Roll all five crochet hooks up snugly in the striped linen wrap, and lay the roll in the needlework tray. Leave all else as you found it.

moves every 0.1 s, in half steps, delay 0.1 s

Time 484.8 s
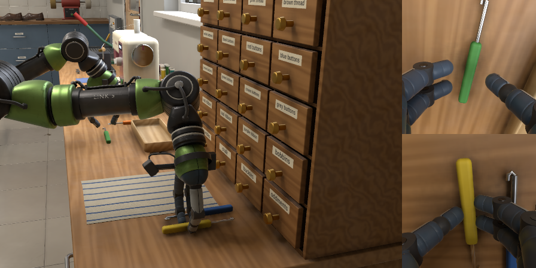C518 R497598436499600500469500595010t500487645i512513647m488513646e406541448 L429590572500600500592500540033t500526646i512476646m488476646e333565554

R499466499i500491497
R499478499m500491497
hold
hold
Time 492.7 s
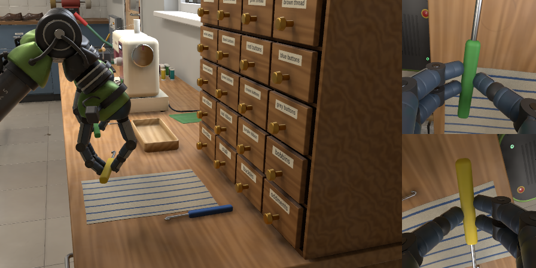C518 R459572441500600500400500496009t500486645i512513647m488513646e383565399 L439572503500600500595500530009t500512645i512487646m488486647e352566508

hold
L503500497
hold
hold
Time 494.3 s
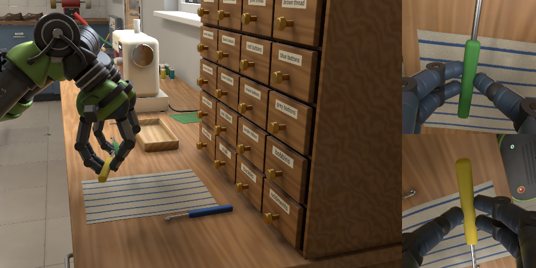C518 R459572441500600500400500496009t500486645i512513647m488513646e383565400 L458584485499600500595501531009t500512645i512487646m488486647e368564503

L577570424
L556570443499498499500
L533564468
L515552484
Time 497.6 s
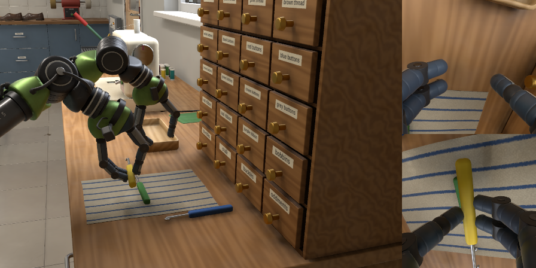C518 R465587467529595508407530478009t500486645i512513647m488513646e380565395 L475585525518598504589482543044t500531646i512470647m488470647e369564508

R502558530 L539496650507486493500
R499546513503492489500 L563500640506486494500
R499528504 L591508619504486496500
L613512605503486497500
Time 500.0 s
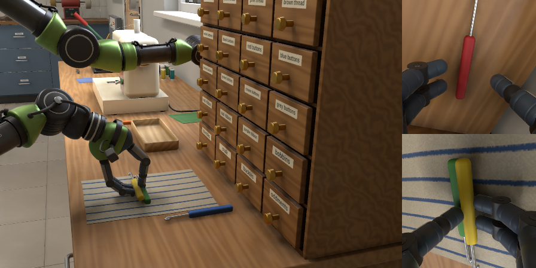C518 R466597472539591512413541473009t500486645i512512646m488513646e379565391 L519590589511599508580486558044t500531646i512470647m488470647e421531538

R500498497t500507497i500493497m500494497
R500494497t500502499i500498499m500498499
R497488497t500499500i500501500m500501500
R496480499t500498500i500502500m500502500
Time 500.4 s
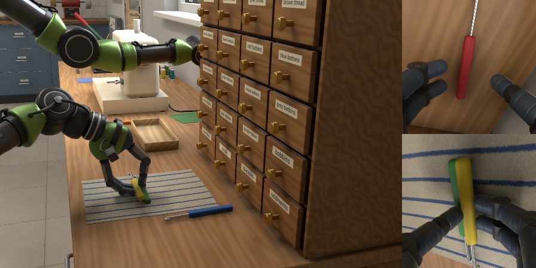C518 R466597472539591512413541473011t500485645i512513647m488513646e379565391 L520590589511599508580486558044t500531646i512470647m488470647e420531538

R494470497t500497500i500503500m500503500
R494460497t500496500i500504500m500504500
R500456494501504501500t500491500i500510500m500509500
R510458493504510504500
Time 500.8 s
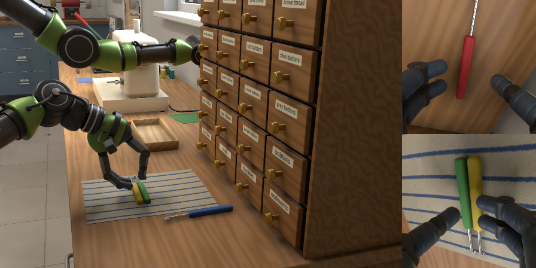C518 R466592472539591512413541473018t500481645i512517647m488517646e379565391 L519590589511599508580486558044t500531646i512470647m488470647e420531538

R528468485509528511500i500506500m500506500
R547476476515548519500
R564484467518568525500
R577488463519582529500
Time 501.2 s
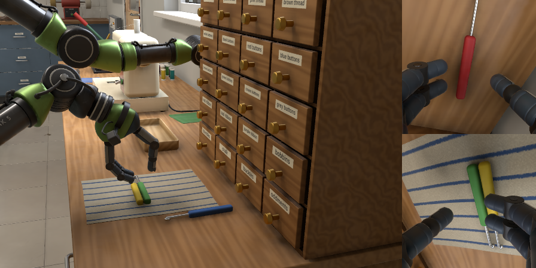C518 R471587469534593511407535491032t500475645i512524647m488524646e382565396 L519590589511599508580486558044t500531646i512470647m488470647e420531538

R587492458516592532500
R595496455515598534500
R598498452512600534500
R596498454509600531500
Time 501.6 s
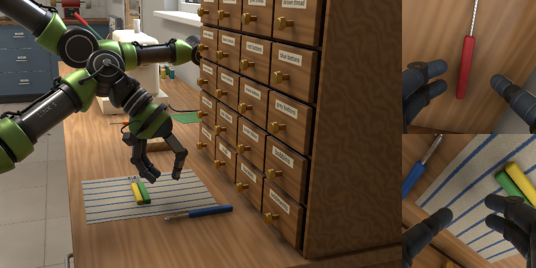C518 R485587463520598506411516543032t500475645i512524647m488524647e395565410 L520590589511599508580486558044t500531646i512470647m488470647e420531538

R589498455504598528500
R580500460501592525500
R568502466496578521500
R556506470498564517500
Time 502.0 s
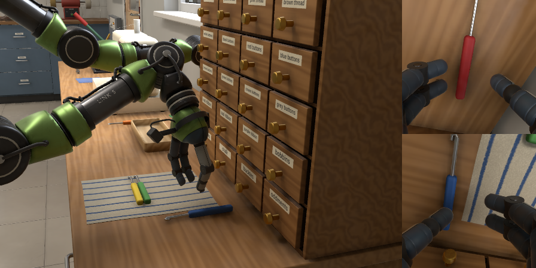C518 R501587455505600502450501587032t500475645i512524647m488524647e420557424 L520590589511599508580486558044t500531646i512470647m488470647e420531538

R539514479497540511500
R525518485
R511514491
R504508496
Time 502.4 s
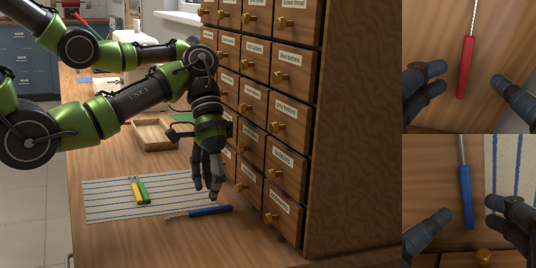C518 R506590452500600500466500594032t500475645i512524647m488524647e427553426 L520590589511599508580486558044t500531646i512470647m488470647e420531538

hold
R499500499
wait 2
R493518493 L503518497500494500500
R490538490 L507536498500490500500
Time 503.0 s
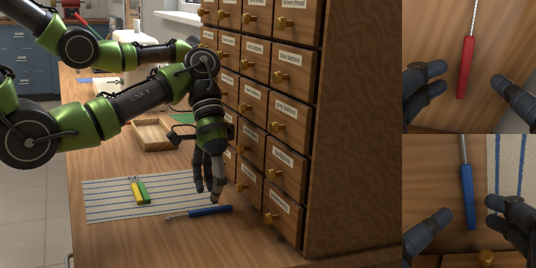C518 R507590452500600500466500594032t500475645i512524647m488524647e427553426 L520590589511599508580486558044t500531646i512470647m488470647e420531538

R490548490 L506546497500490500500
R493544493 L503542497500492500500
R496530496 L500528497
hold
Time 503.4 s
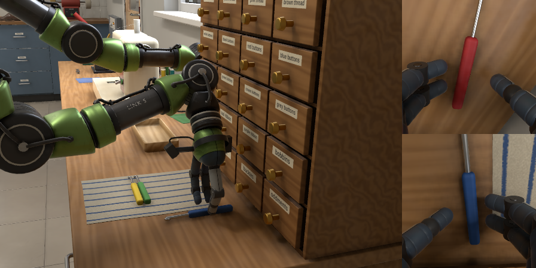C518 R505598451500600500466500594032t500475645i512524647m488524647e425555424 L521598589510599509577486563044t500531646i512470647m488470647e424527539

hold
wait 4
L496498499
Lm500499499
L494496500
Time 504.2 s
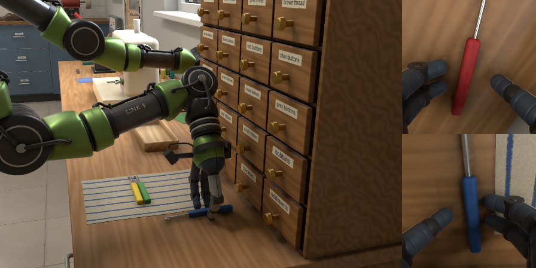C518 R505599451500600500466500594032t500475645i512524647m488524647e425555424 L521599589511599509576486563044t500531646i512470647m488470647e424526539

hold
L496496499
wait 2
R499502499t500505500i500495500m500495500 L497500497t500494500i500505500m500504501
R499504499 L497502497
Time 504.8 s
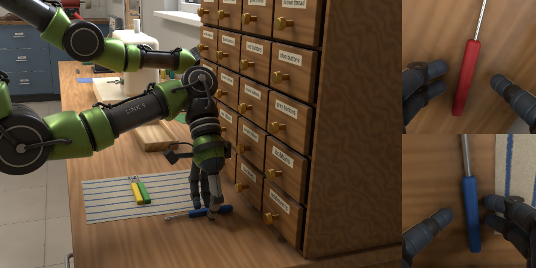C518 R505599451500600500466500594032t500475645i512524647m488524647e425555424 L521599589511599509576486563044t500531646i512470647m488470646e424527539

Rt500505500i500495500m500495500 Lt500494500i500505500m500504500
Rt500505500i500495500m500495500 Lt500494500i500505500m500505500
Rt500505500i500495500m500495500 Lt500494500i500505500m500505500
Rt500505500i500495500m500495500 L497500500t500494500i500505500m500505500
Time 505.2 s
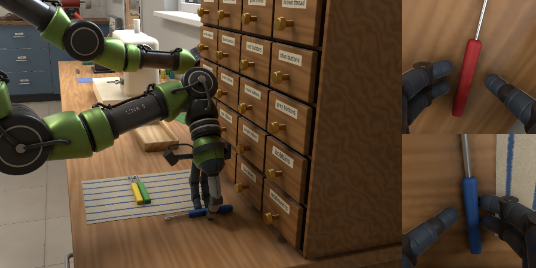C518 R505600451500600500466500594021t500481645i512519647m488519647e425555424 L521599589510599509576486563032t500524646i512476647m488474646e424527539

Rt500505500i500495500m500495500 Lt500494500i500505500m500505500
Rt500505500i500495500m500495500 Lt500494500i500505500m500505500
Rt500501500i500494500m500495500 Lt500494500i500505500m500505500
Rt500504499i500497499m500497499 Lt500494500i500505500m500504500
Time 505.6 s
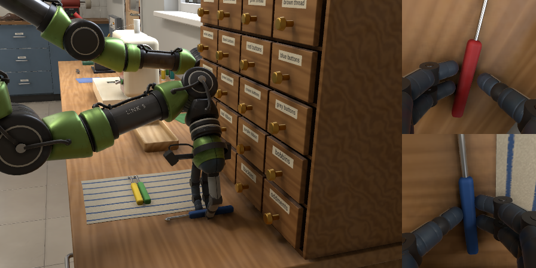C518 R505600451500600500466500594011t500485646i512514647m488514647e425555424 L521599589510599509576486563017t500515646i512482647m488480646e424526539

Rt500508496i500495497m500495497 Lt500494500i500505500m500504500
Rt500512494i500493496m500493496 Lt500499500i500505500m500499500
Rt500511495 Lt500496498i500503499m500503499
R499496499i500491497m500491497 L497496497t500492496i500506497m500506498
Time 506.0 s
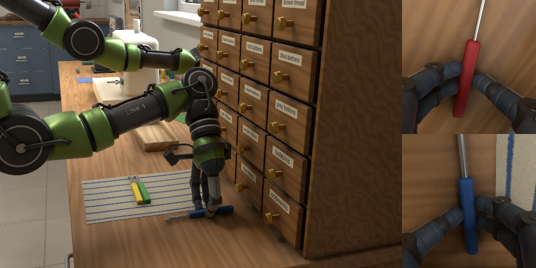C518 R505600451500600500466500594009t500487645i512513646m488513646e425555424 L521599590510599509576486563012t500513647i512485647m488482647e424526539

R499486499t500509497 L497486497t500488494i500508496m500509497
R499474499 L497474497
R499464499 L497462497t500490496i500509497
R499462499 L497460497m500509497
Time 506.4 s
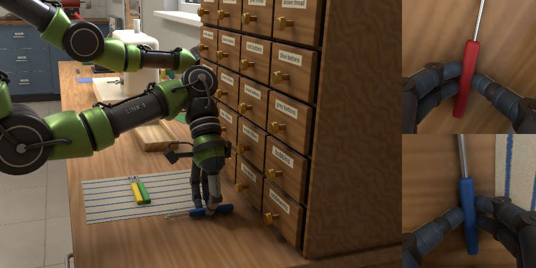C518 R505598451500600500466500594009t500487645i512513647m488513646e425555424 L521598589510599509576486563010t500510645i512485647m488483646e423527539

R499472499 L497470497
hold
L497492500
hold
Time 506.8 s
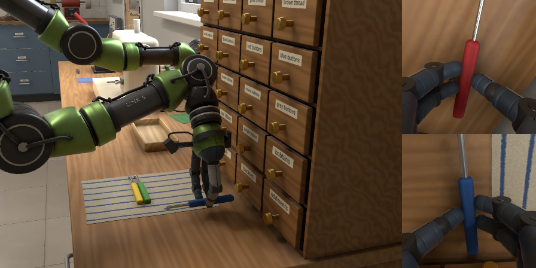C518 R505594451500600500466500594009t500487645i512513647m488513646e426555425 L521593589511599509576486563010t500510645i512485647m488483646e422529538

hold
hold
R494484500499496499500 L491482492
R487470505500488497500 L481468482501500499500
R469464515501470493500 L459462464501502499500
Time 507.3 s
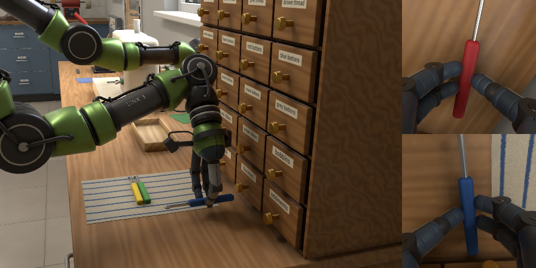C518 R505593451500600500466500594009t500486645i512513647m488513646e426555425 L520592589511599509576486563010t500510645i512485647m488483646e422529538

R448468525502448486500 L436464445500506500500
R423478537502428480500 L413470426499508501500
R405486545501414476500 L397474411499512504500
R391494551495406473500 L388478400499512504500
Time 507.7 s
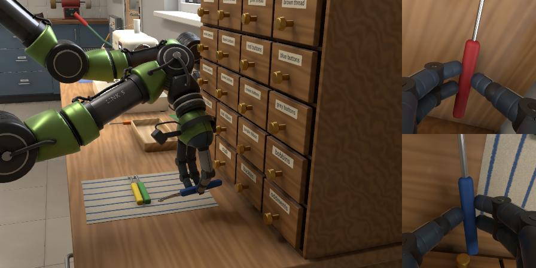C518 R498588455506600501443502582009t500486645i512513647m488513646e416559422 L512587582511599509578485561010t500510645i512485647m488483646e412542532

R384498555492402470500 L385478394499514504500
R381502555489402468500 L385476391497516506500
R383504554486402468500 L387474390497516506500
R391512551484406468500 L388472388496516507500t500492497i500510496
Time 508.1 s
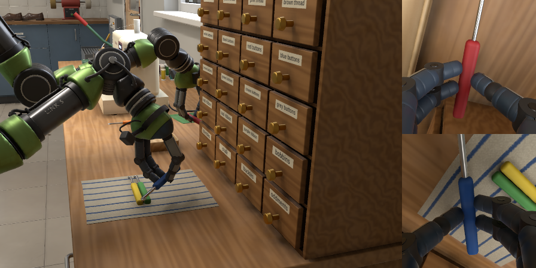C518 R478587465523597505408520534009t500486645i512513647m488513646e391565407 L491582563510599508583487554010t500510645i512485647m488483646e391557521

R405522545482412469500 L391472385496516507500
R430536533485426472500 L392472384496518507500
R457548520488440478500 L394474383496518507500
R478548509491462486500 L395478381496518507500
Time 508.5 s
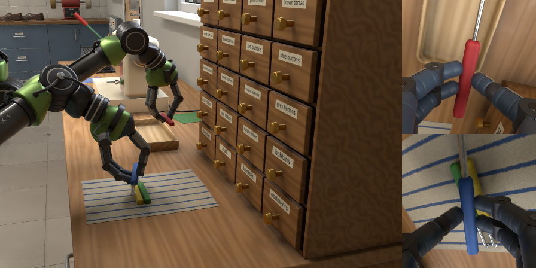C518 R464590472535593509407536489009t500487645i512513647m488513646e382565395 L475578546508599506587490548010t500511645i512485647m488483646e380562515

R489542503 L398482381495516509500
L402488380495516509500
R497512500501498499500 L408492382495516509500
L418494392496514507500
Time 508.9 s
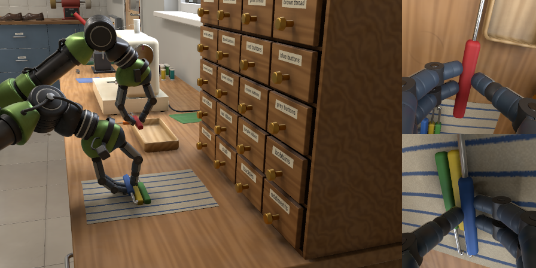C518 R462597473539592511413540473009t500487645i512513647m488513646e379564390 L459575527505600503592494539010t500511645i512485647m488483646e366565509

L430496406496512507500
L444498425496510507500
L459500442497508506500
R500500500 L474500464497506503500
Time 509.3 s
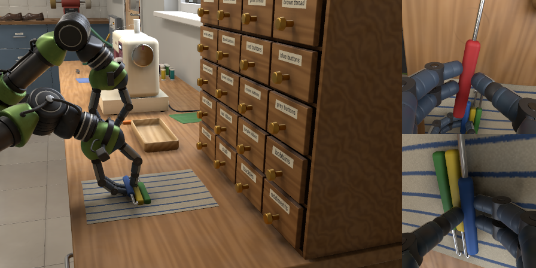C518 R462598473539591512413541473009t500487645i512513647m488513646e379564389 L445574509501600501595499532010t500511645i512485647m488483646e355566508

hold
hold
hold
hold
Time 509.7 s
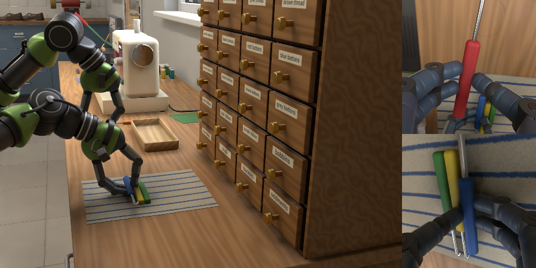C518 R462598473539591512413541473009t500487645i512513647m488513646e379564389 L443575506500600500596500530010t500511645i512485647m488483646e354566508

hold
hold
L500498500
L501500499
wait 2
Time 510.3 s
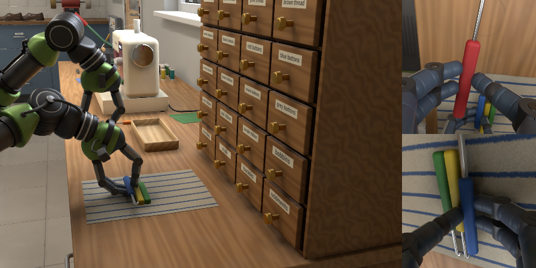C518 R462598473539591512413541473009t500487645i512513647m488513646e379564389 L443575506500600500595500530010t500511645i512485647m488483646e354566508

hold
R499496499t500507498i500493498m500493498
R499492499t500502499i500498499m500498499 L497498500
R497486497t500499500i500501500m500501500
R496478499t500498500i500502500m500502500
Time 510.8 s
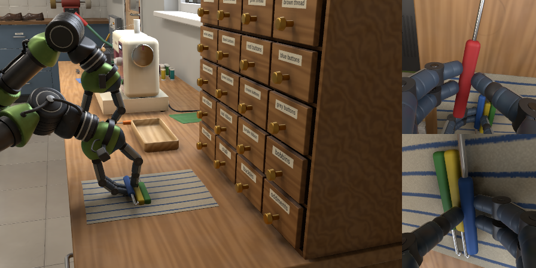C518 R462597473539591512413541473010t500486645i512513647m488513647e379564389 L443575506500600500596500530010t500511645i512485647m488483646e354566508

R493468499t500497500i500503500m500503500
R493460496t500496500i500504500m500504500 L498500496
R495450485499502504500t500488500i500512500m500512500 L502506480500498500500
R499446469499504510500t500481500i500519500m500519500 L506514462
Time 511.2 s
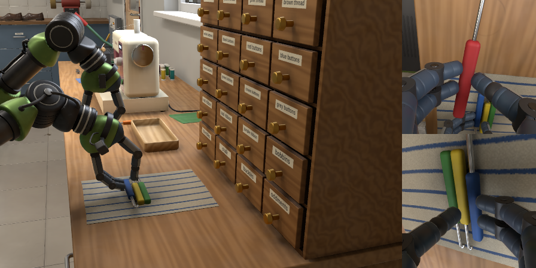C518 R461592473539591512413541473019t500482645i512517647m488517647e379564389 L443575505500600500595500530010t500511645i512485647m488483646e354566508

R505444439499510518500t500475500i500525500m500525500 L511524436500496500500
R510448411498516526500t500482500 L515532415500494500500
R515450382497520530500 L518542393500492500500
R515452368495522534500 L522548378
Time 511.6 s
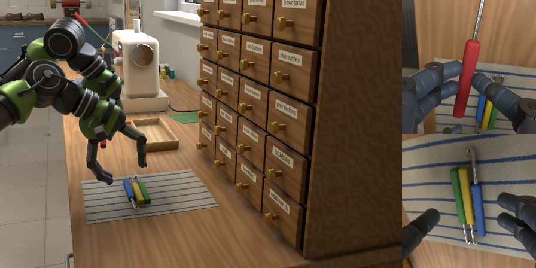C518 R462583462529595509407531478067t500457646i512541647m488541647e377564391 L446579495500600500595500532010t500511645i512485647m488483646e357566507

R514456372494522536500 L524556373500494500500
R513462385491520536500 L522560381500494500500
R510470408491520533500 L517564403499494499500
R508478430492518528500 L511566430499494499500
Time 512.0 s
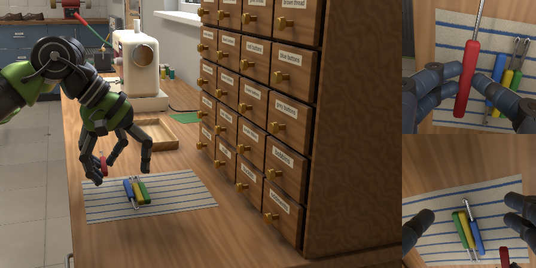C518 R464577443513599505402513488071t500455646i512544647m488544647e377565396 L449587477499600501594500535010t500511645i512485647m488483646e362565504

R505486457493512519500 L505560460
R501492479 L501548482
L500530494
hold
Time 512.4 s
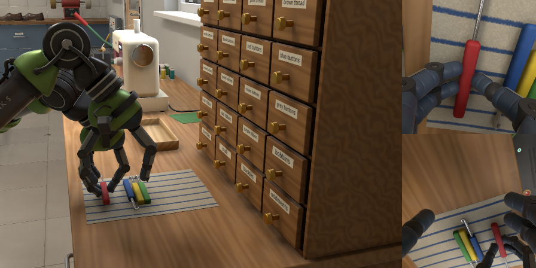C518 R466575434501600501400501495071t500455646i512544647m488544647e383565400 L451598468500600501593500538010t500511645i512485646m488483646e363565503

L497504500t500492497i500510496m500510496
hold
hold
hold
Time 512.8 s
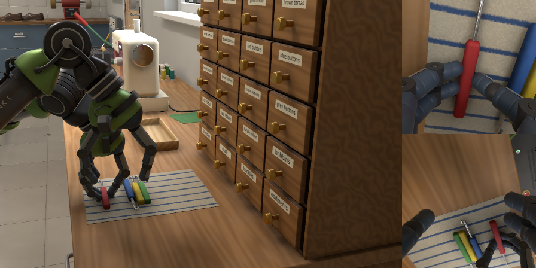C518 R466574434500600500400500496071t500455646i512544647m488544647e383566400 L451599468500600500593500538010t500511645i512486646m488483646e363565503

Lt500494498i500507497m500507498
L499496501t500498499i500503499m500502499
L499488501t500501500i500499500m500499500
L499478501t500502500i500498500m500498500
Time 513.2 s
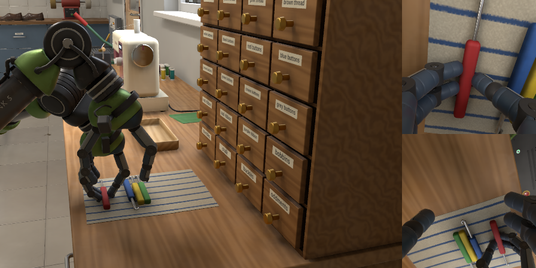C518 R466574434500600500400500496071t500455646i512544647m488544647e383566400 L451599468500600500593500538011t500512646i512485646m488483646e363565503

L499466499t500503500i500496500m500497500
R497500503 L499458501t500504500i500496500m500496500
R498506520500496500500 L499452513500496500500t500509500i500494500m500494500
R497512544500492500500 L499452533500490500500i500496500m500497500
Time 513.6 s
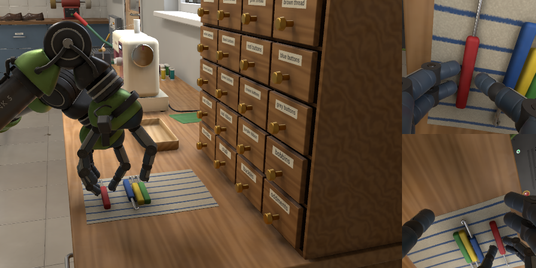C518 R466574434500600500400500496071t500455646i512544647m488544647e383566400 L451595468500600500593500538017t500515646i512482646m488480646e364565502

R499522574500488500500 L500460564500482500500m500500501
R504530598500484500500 L501470595500472500500m500501500
R512540619500480500500 L500482624500462500500t500501500m500501500
R518548630500478500500 L501486644500454500500
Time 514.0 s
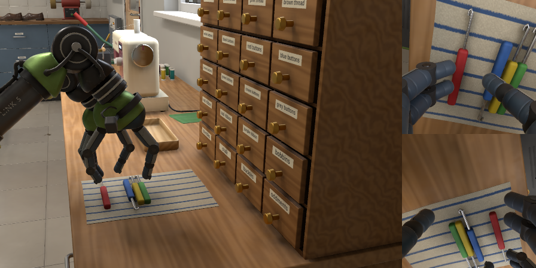C518 R466579446500600500401500489071t500455646i512544647m488544647e388566403 L452588479500600500588500548028t500523646i512478646m488478647e363565504

R512552627500478500500 L500492654501448501500
R504550614501480499500 L500494657501446501500
R494542591503482500500 L499494658503444500500
R488534568503484500500 L496496659503444500500
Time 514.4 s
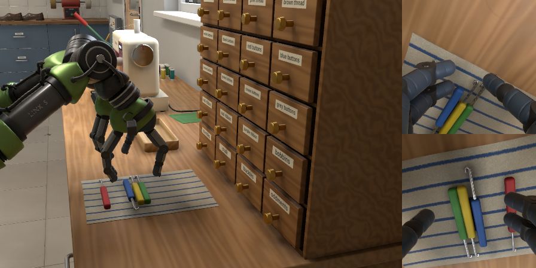C518 R468586465500600499402500478071t500455646i512544647m488544647e393565408 L452586501500600499573501569028t500523646i512478646m488478646e362565506

R488522541503488500500 L493498659503444500500
L493500659503444500500
L492500660503444500500
L492502660503444500500
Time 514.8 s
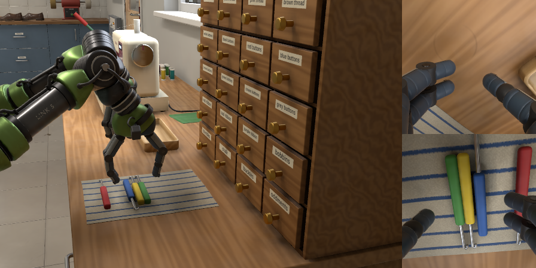C518 R467591474500600500404500471071t500455646i512544647m488544647e394565410 L451586527500600499547501588028t500523646i512478646m488478646e364565508

L492500660503446500500
L490500659501448501500
L490500659503452500500
L489500660503454500500
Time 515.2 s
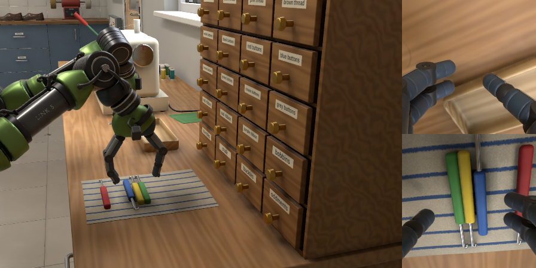C518 R467591474500600500404500470071t500455646i512544647m488544647e394565410 L450586554500600499518501598028t500523646i512478646m488478646e371564513

L489498660503456500500
L489496660503458500500
L490496656503462500500
L490498650503466500500
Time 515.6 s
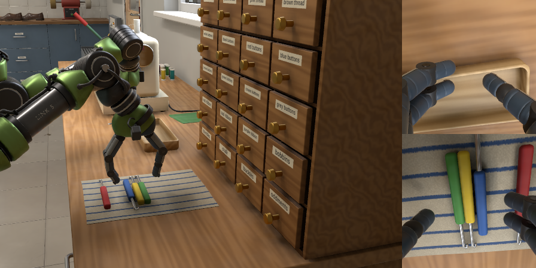C518 R467591474500600500404500470071t500455646i512544647m488544647e394565410 L448587581500600499492501600028t500523646i512478646m488478646e380561523

L491500635503472500500
L492504616503478500500
L492512586503484500500
L494520558501490499500
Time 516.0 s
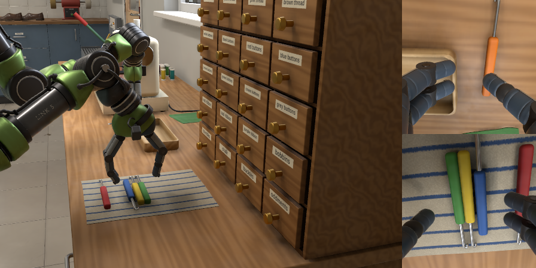C518 R467591474500600500404500470071t500455646i512544647m488544647e394565410 L447587606500600499474500596028t500523646i512478646m488478646e388554537

L497516530
hold
hold
L499500499
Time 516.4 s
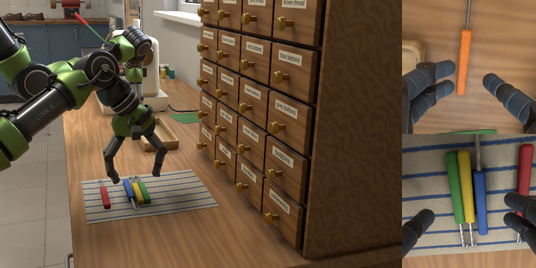C518 R467591474500600500404500470071t500455646i512544647m488544647e394565410 L446590612500600499470501596028t500523646i512478646m488478646e389554539

hold
hold
R499508499 L498510496
R497520497 L496522493
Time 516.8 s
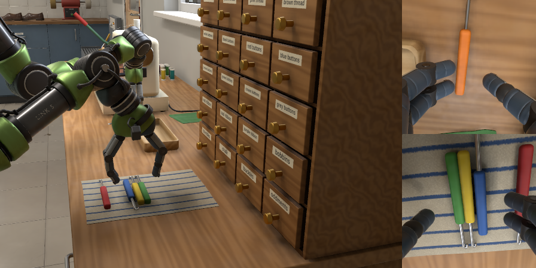C518 R467591474500600500404500470071t500455646i512544647m488544647e394565410 L446590612500600500470500596028t500523646i512478646m488478646e388554539

R497530497 L496534493500502500500
R498534496 L496540493
R500530497 L496536496
R500524497 L497530497
